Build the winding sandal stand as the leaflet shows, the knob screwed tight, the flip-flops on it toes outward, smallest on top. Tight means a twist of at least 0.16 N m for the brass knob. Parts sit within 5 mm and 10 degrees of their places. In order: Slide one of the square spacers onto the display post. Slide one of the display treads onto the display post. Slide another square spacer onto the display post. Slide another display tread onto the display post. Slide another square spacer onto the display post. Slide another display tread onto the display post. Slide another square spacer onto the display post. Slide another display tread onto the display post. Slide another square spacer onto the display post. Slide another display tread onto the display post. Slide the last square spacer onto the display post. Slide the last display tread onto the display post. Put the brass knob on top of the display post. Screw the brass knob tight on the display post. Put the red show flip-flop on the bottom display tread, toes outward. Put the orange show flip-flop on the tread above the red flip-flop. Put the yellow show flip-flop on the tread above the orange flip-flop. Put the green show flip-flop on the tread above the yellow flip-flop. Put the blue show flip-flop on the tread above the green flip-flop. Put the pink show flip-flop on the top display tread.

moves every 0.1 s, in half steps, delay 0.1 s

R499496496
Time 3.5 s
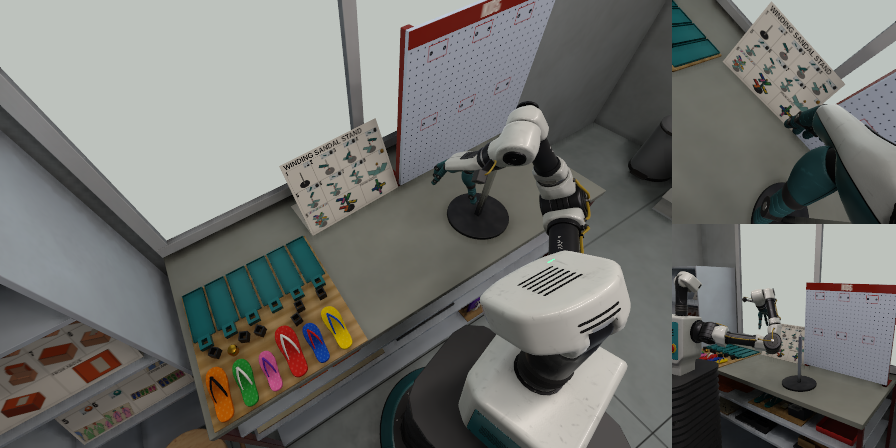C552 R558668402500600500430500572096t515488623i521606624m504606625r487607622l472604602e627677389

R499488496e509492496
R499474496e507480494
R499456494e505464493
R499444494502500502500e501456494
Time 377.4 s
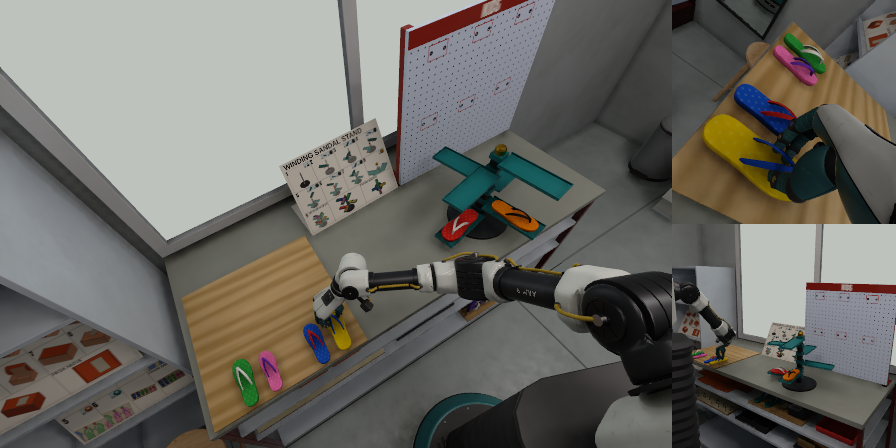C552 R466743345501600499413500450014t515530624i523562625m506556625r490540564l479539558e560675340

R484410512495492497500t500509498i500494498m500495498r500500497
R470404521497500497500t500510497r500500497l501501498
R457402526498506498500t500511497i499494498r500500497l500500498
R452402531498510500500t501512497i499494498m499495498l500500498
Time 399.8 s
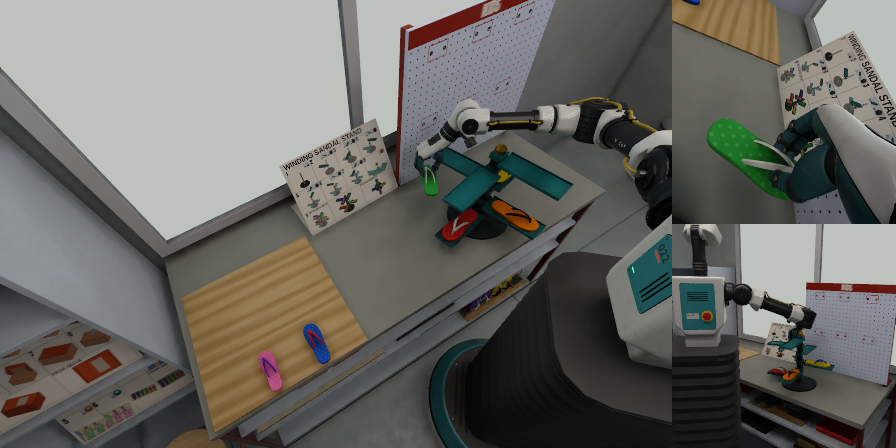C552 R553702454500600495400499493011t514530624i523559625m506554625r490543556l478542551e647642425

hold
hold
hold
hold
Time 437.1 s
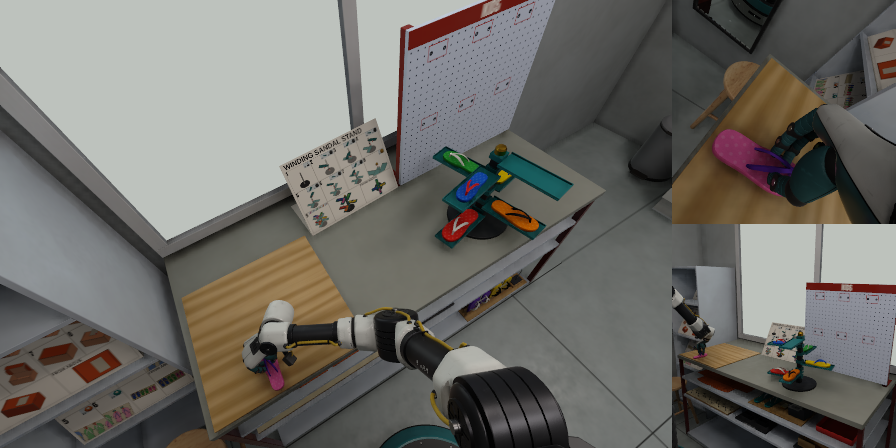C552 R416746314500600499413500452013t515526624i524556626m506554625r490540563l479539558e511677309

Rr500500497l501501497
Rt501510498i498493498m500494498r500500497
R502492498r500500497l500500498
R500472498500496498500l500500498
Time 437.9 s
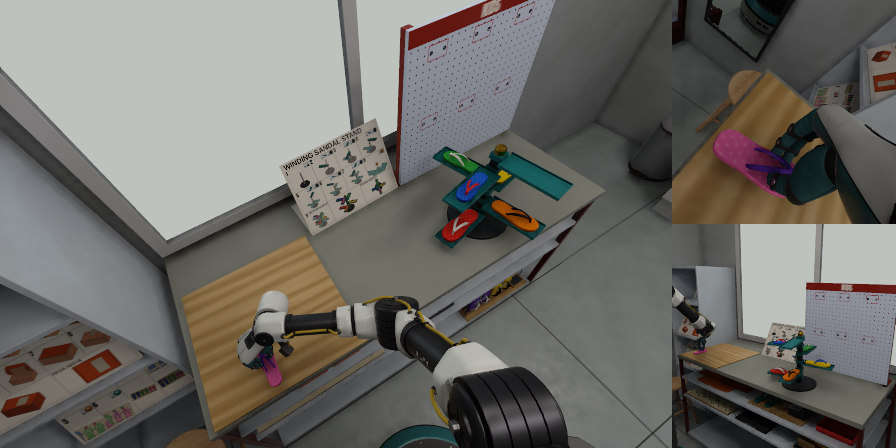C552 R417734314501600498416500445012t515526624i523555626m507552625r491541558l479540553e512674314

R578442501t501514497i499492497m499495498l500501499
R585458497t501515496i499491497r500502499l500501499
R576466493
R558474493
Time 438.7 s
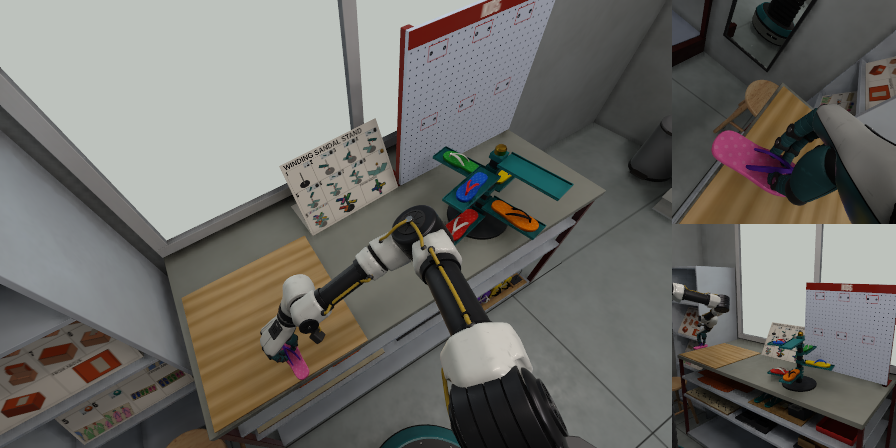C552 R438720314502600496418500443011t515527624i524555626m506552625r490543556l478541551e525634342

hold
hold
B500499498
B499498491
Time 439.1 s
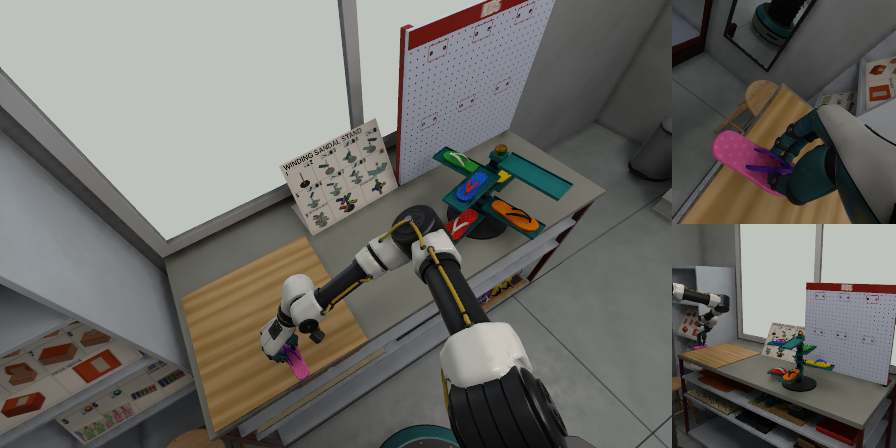C552 R438720314503600496418500443011t515527624i524555626m506552625r490543556l478541551e525634342

B497497481
B495495471
B494494463
B493492455
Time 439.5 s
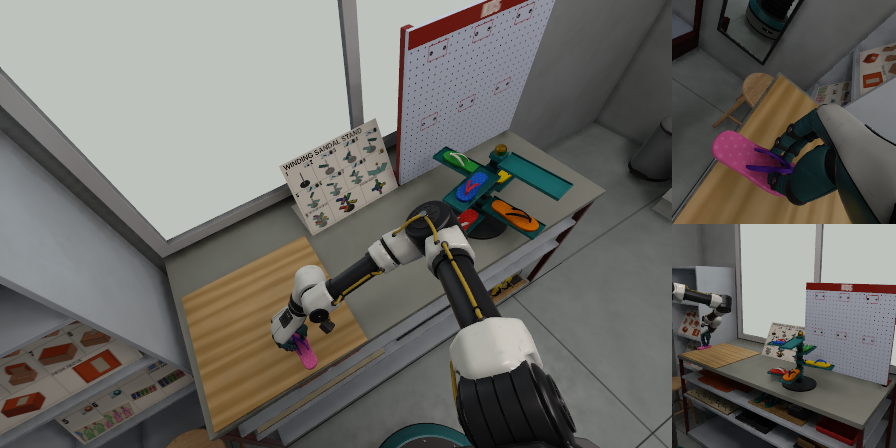C552 R446720322503600496414500448011t515527624i524555626m506552625r490543556l478541551e533634345

B492491446
B491490440
B490489434
B489488428
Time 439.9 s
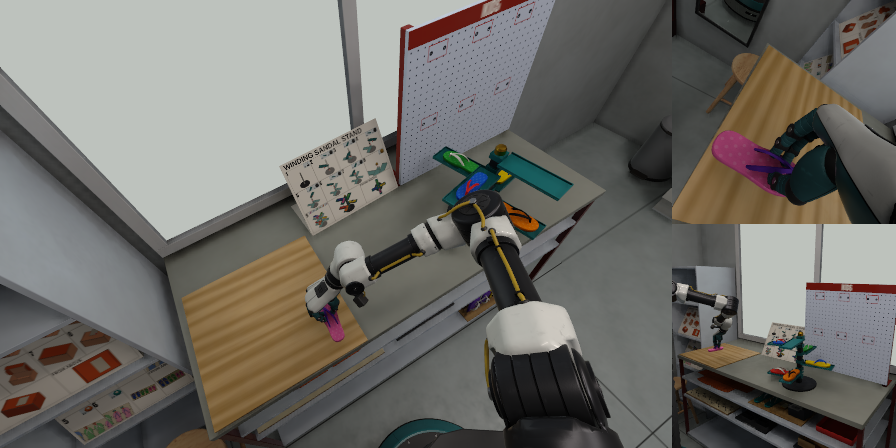C552 R472720345502600495406500466011t515527624i524555626m506552625r490543556l478541551e563634349

B488487424
B488487422
B488487421
B487487420
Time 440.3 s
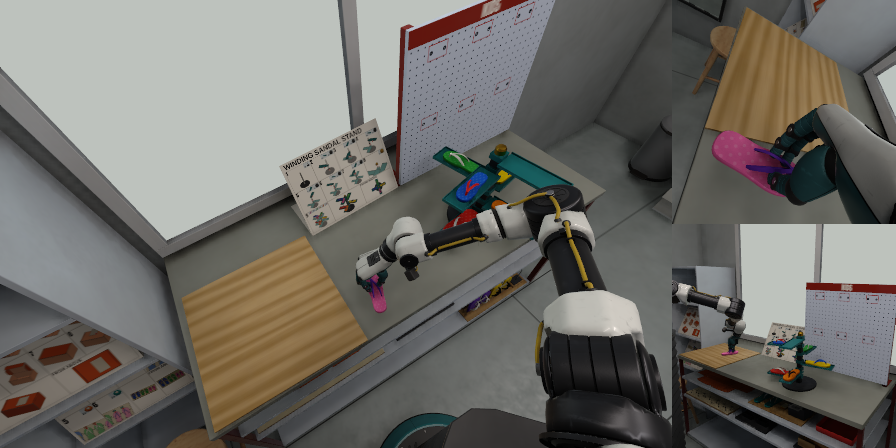C552 R509721364500600495401500489011t515527624i524555626m506552625r490543556l478541551e599634347

B487487421
B488487421
B489488424
B489488429
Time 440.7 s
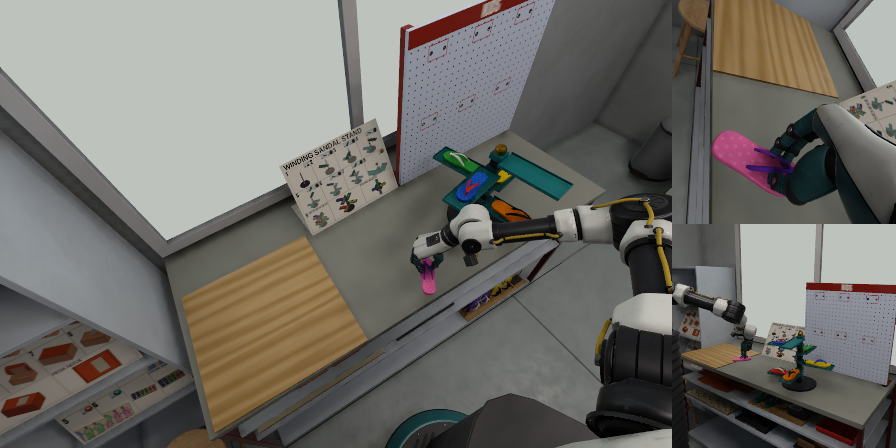C552 R550720374499600495401500513011t515527624i524555626m506552625r490543556l478541551e633634336

B490489435
B491490440
B492491446
B493492454
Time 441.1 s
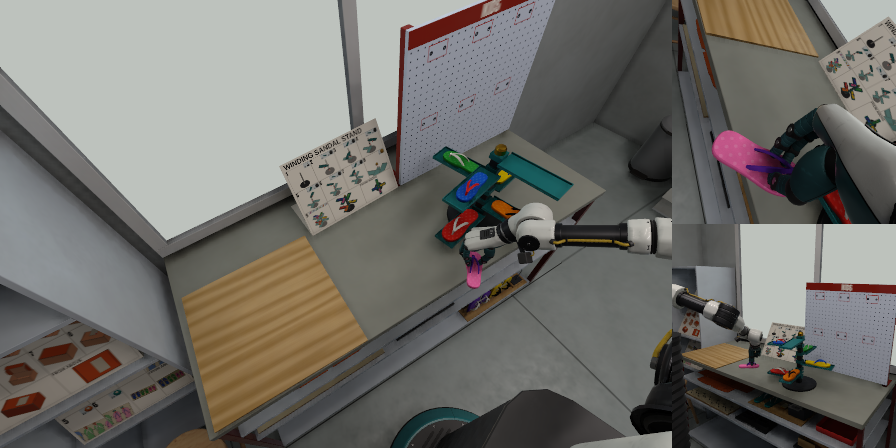C552 R579720376498600495404500530011t515527624i524555626m506552625r490543556l478541551e652634326

Rt503515496i497490496 B494494463
B496495472
B497497481
B499499491
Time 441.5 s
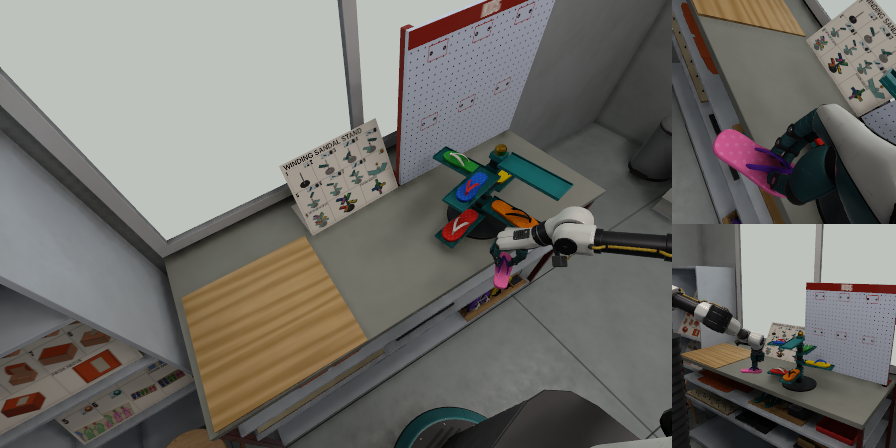C552 R597720374498600496408500539011t516527624i524555626m506552625r490543556l478541551e666634316

hold
hold
hold
hold
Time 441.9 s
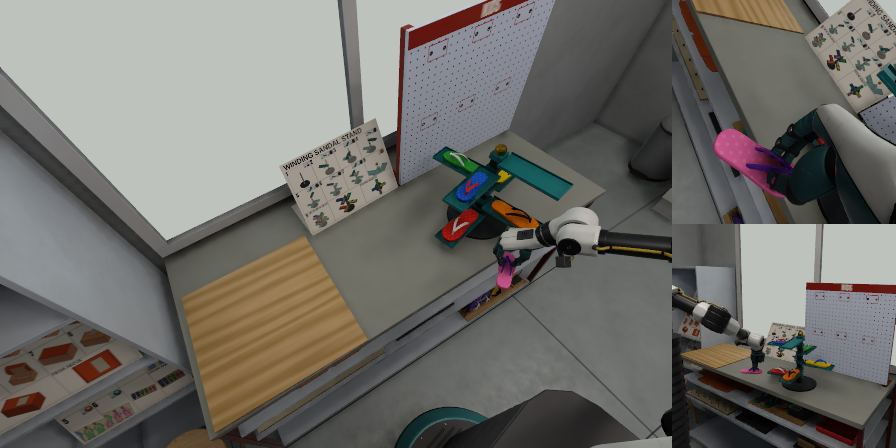C552 R598720374498600496408500540011t516527624i523555626m506552625r490543556l478541551e668634314

hold
R489492496500504500500
R477484497500510500500
R462476496500516498500t501515496m500496498
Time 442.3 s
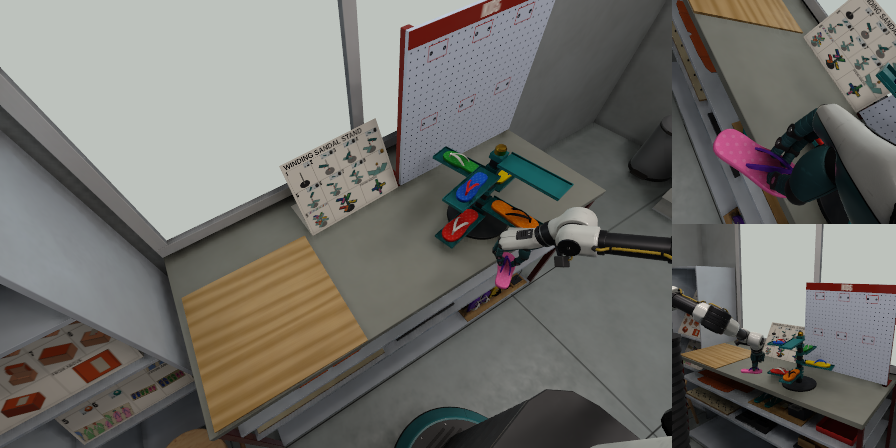C552 R596719374498600495410500543011t516527624i523555626m506552625r490543556l478541551e668635313

R452468496500522498500
R436454500500532498500
R428440508500542498500
R428428518502548500500
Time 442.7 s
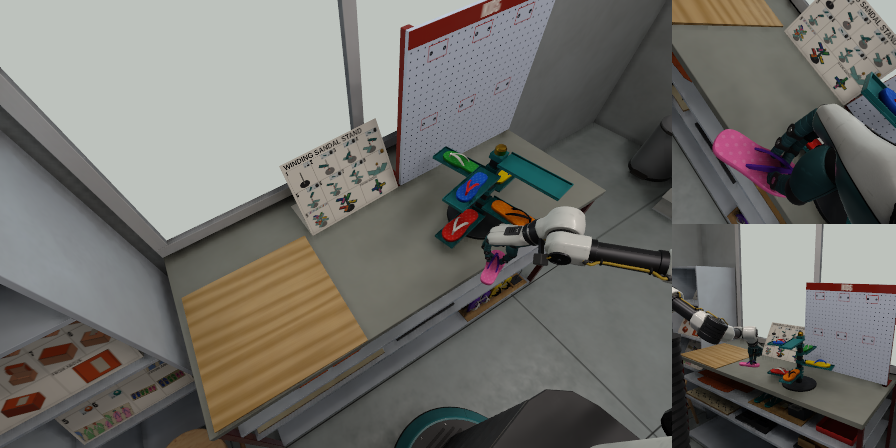C552 R584710374498600495422501562011t515527624i523555626m507552625r490543556l478541551e663651309

R439420528502552500500
R461416546500554498500
R483416563500554498500
R509414578502554498500
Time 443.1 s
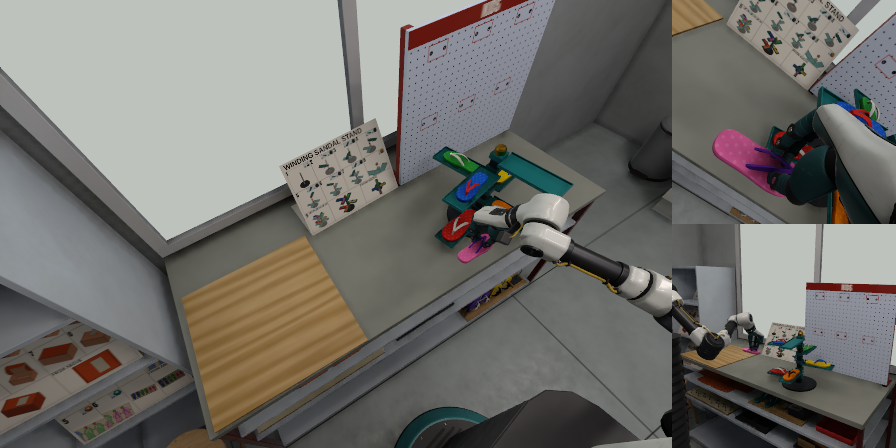C552 R575693384496600497452501588011t515527624i523555626m507552625r490543556l478541551e645669311

R529416586502552500500
R544418586502552500500
R554420586502552500500
R564424586504552499500
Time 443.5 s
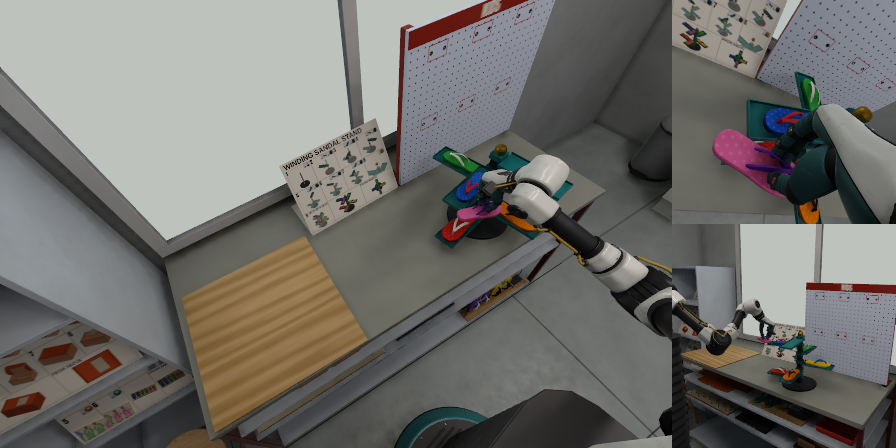C552 R584676403495600499489501599011t515527624i523555626m507552625r490543556l478541551e633665322

R571432580504552499500
R581442568504554501500
R588454554506556501500
R596468536506558501500
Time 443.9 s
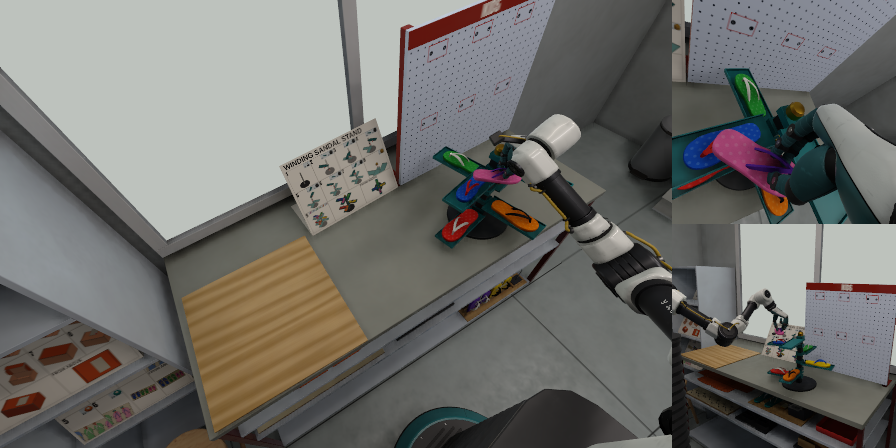C552 R600664418494600504529498596011t515527624i523555626m507552625r490543556l478541551e627658331

R596482517506556501500t500515496m499497499
R595494503506554501500
R591504496506552501500
R568524493504540501500
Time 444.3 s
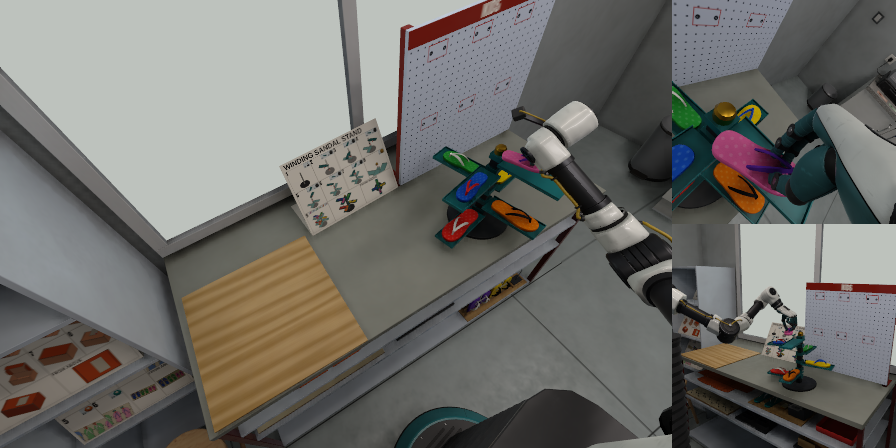C552 R618663421495599509560496580011t514527624i523555626m506553625r490543556l478541551e632655331

R543542492504526499500
R519544494502512500500
R503534497
R498518498500502498500t503514496m500496498
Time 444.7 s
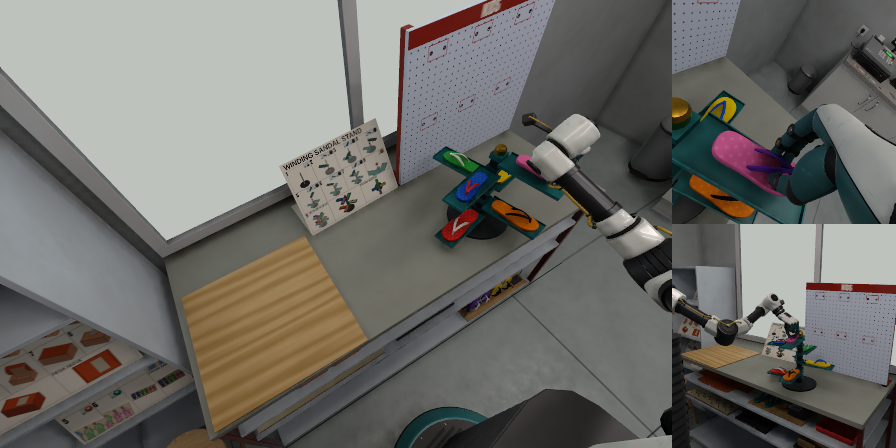C552 R626672421496599512573495568011t514527624i523555626m506553625r490543556l478541551e639655327

hold
R497496497500500500500
hold
hold
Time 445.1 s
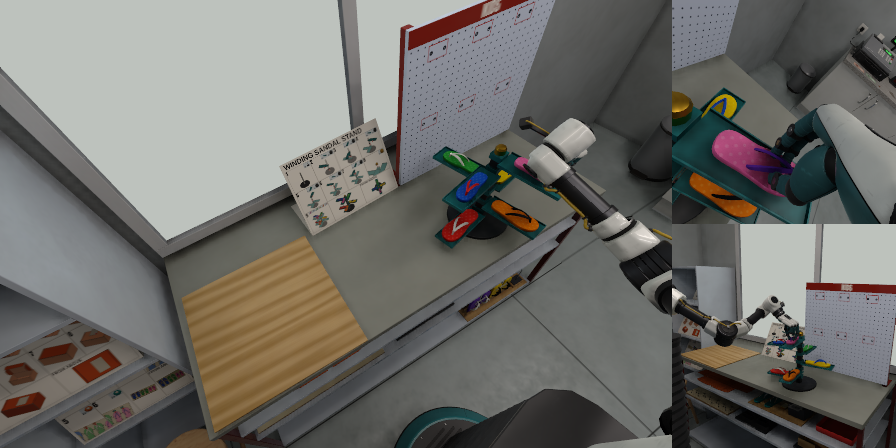C552 R626673421497599512573494568011t514527624i523555626m506552625r490543556l478541551e638656327

hold
hold
R500496498498500500500
R500498498497502503500
R498500500495504503500
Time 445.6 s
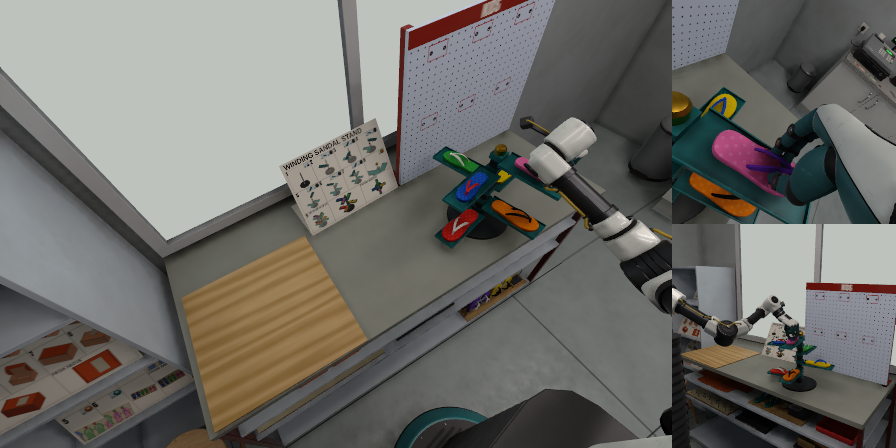C552 R626673421496599511573495568011t514527624i523555626m506552625r490543556l478541551e638656327

R498500500495504503500
R498500498495504503500
R500502498495504503500
R500506498
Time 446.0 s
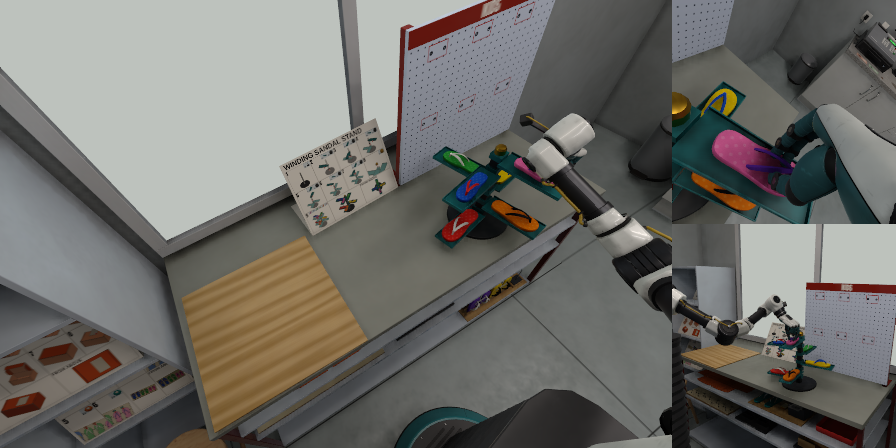C552 R626674421494600507575500566011t514527624i523555626m506552625r490543556l478541551e635656329

R500510498
hold
hold
hold
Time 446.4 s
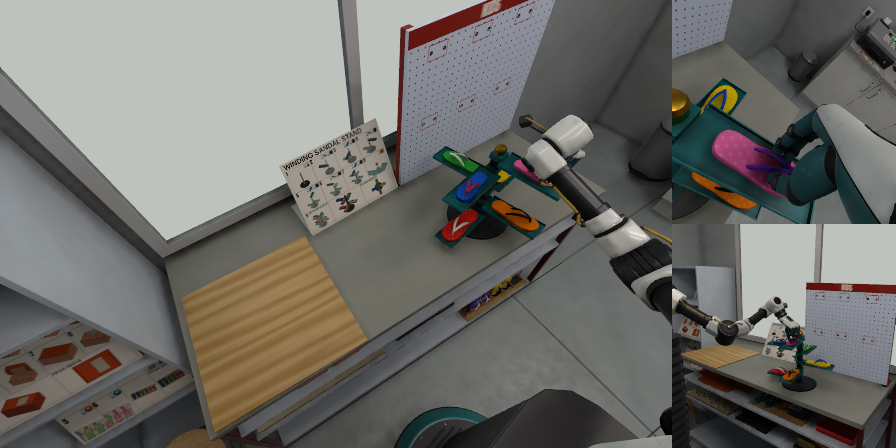C552 R626676421494600506576501565011t514527624i523554626m506552625r490543556l478541551e634657329

R499498496
Rt502511498i499493497m500497499
Rt501504499i500497499m500499499
Rt500499500i500501500m500501500
Rt500497500i500504500m500503500
Rt500495500i499506500m500505500
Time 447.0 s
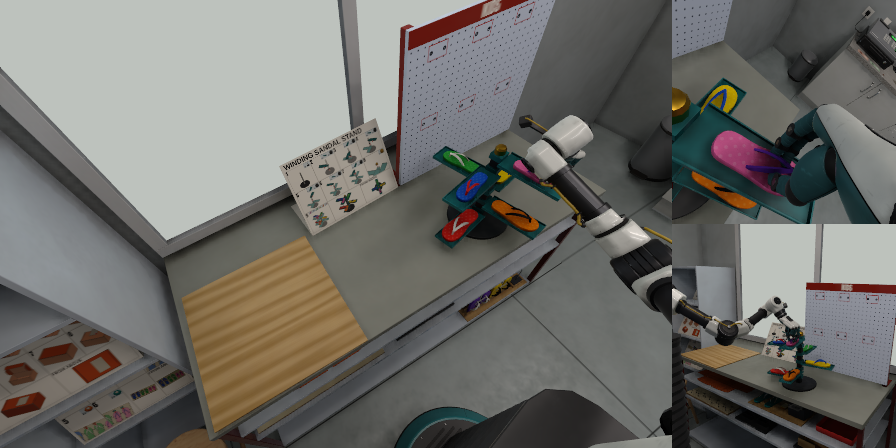C552 R626676421494600506576501565013t514526624i524555626m506553625r490543556l478541551e634657329

Rt501485500i500523500m500524500r500498504l500500503
Rt501481500i500528499m500531499r500499503l500499503
Rt501489500i499528498m500525500r500498507l501498506
Rt500498500i500510499m500511500r500500504
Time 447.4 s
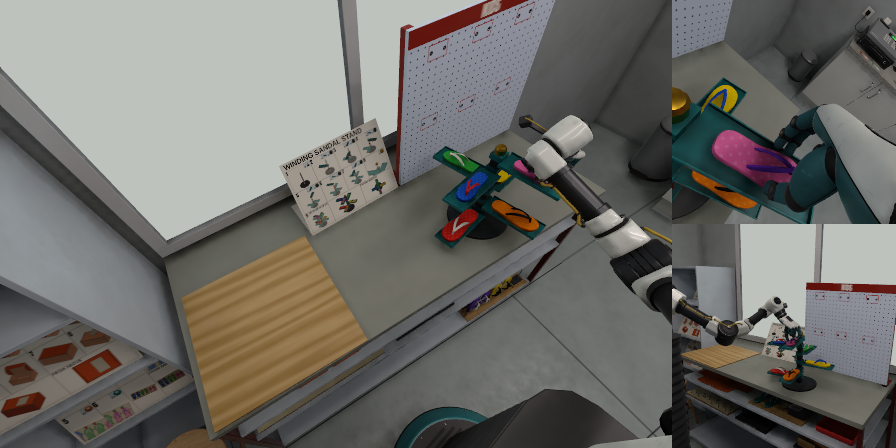C552 R626676421494600506576501565047t515512624i523575626m507574625r490542559l478541553e634657329

Ri500500501m500501500r500500504l500500503
Rt500502500i501496501m500498500r500500502l500500502
Rr500500502l500500502
hold
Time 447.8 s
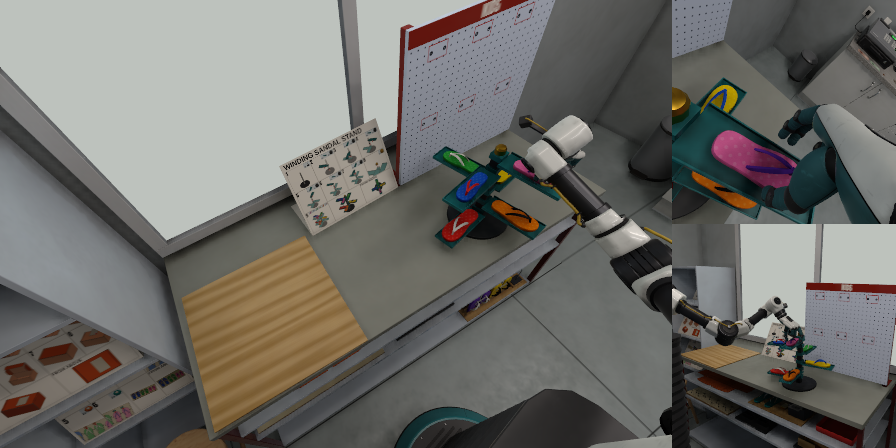C552 R626676421494600506576501565058t515510624i524584625m507583625r490541564l478539559e634657329

Ri500499500r500499501
Rr500499501
R500492498
R499476496
R499456496
R501434494
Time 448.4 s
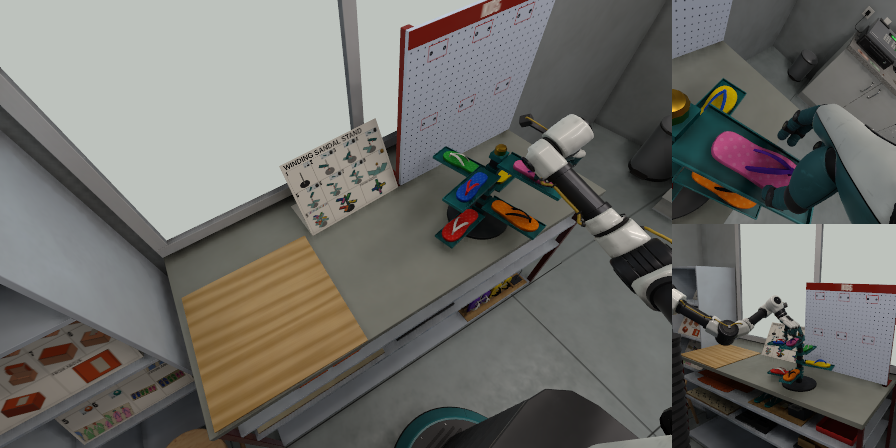C552 R626673421494600506576501565057t515510624i524583625m507583625r490540566l478539559e634655330

R501420494
R501412496
R499416496
R499430496
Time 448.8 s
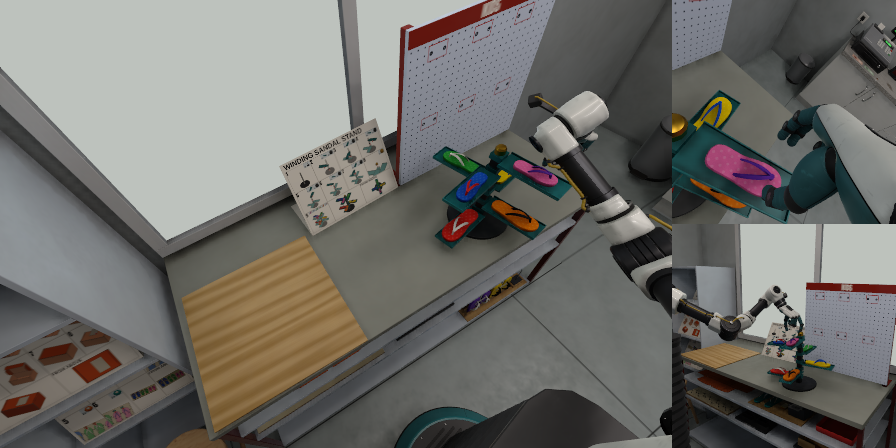C552 R627659420493600506576501565057t515510624i524583625m507583625r490540566l478539559e632651333

R497450497
R498472498
hold
hold
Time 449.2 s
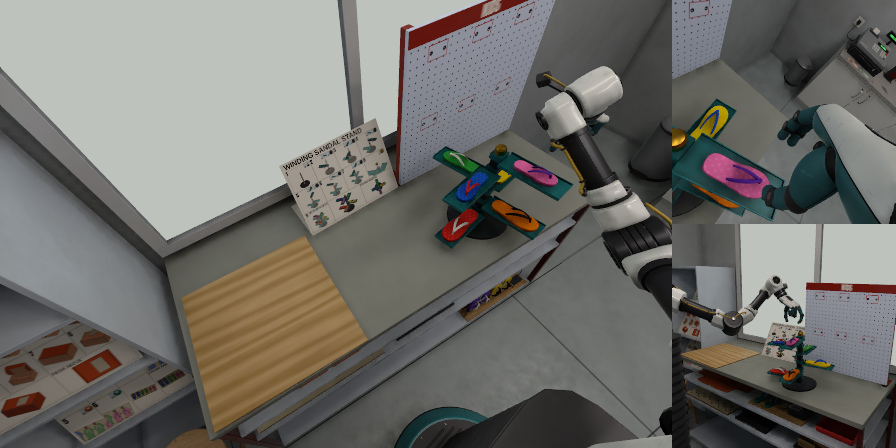C552 R626648420493600506576501565057t515510624i524583625m507583625r490540566l478539559e628647337

hold
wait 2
R501494496
hold
hold
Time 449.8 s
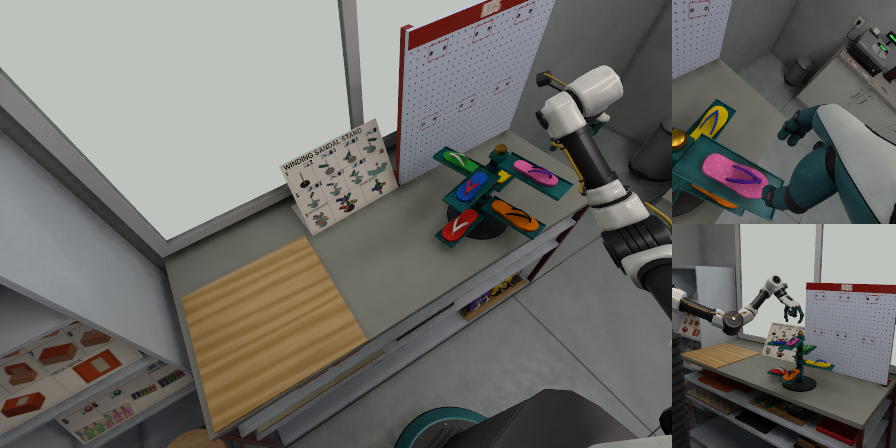C552 R627648420494600506576501565057t515510624i524583625m507583625r490540566l478539559e628647337

R499496496
hold
hold
hold
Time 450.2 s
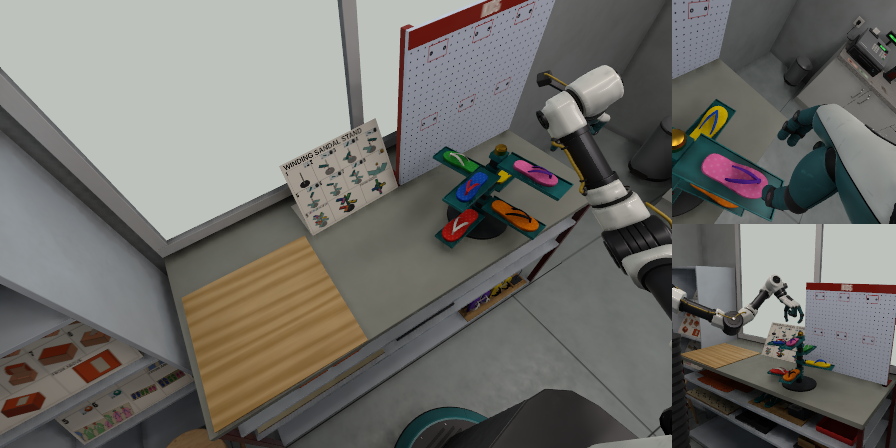C552 R627648420494600506576501565057t515510624i524583625m507583625r490540566l478539559e628647337

hold
hold
hold
hold
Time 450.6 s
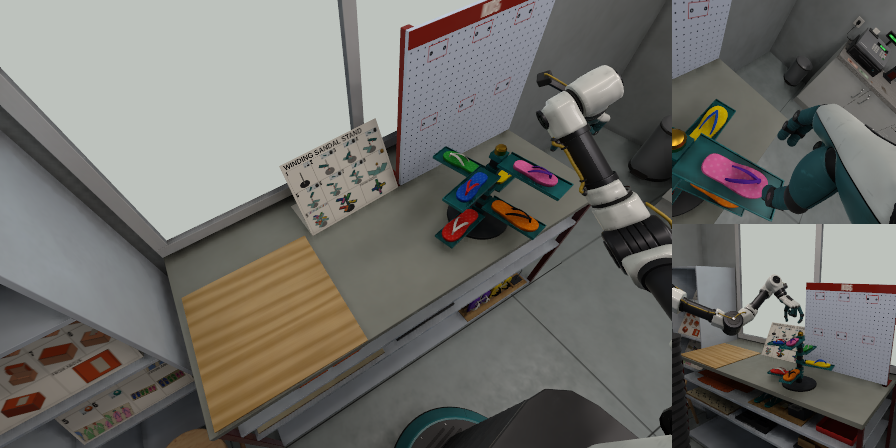C552 R627648420494600506576501565057t515510624i524583625m507583625r490540566l478539559e628647337

done
